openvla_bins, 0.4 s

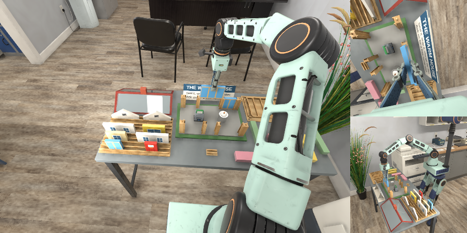R 194 -153 840, 0 64 77, 6 -77 63, 13. Base. Camera 729, 0 -63 -78

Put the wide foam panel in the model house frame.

128 131 131 128 128 128 14 128 128 128
